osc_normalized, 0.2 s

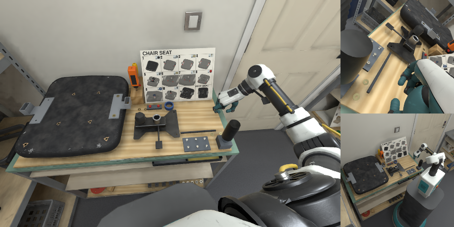R 402 -424 133, 0 1 -100, 26 97 1, 15, tips 17 26 106, 17 69 108, 7 44 74, -10 40 66, -22 39 60. Base. Head -20 50. Camera 72 -32 677, 59 -22 -78, -34 -94 0

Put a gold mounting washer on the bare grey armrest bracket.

[-0.096, 0.005, -0.147, 0.011, -0.001, 0.035, 0.68, 0.000, 0.000, 0.000, 0.000, 0.000, 0.000, 0.000, 0.000, 0.000, 0.000, 0.000, 0.000, 0.000, 0.000, 0.000, 0.000, 0.000, 0.000, 0.000, 0.000]
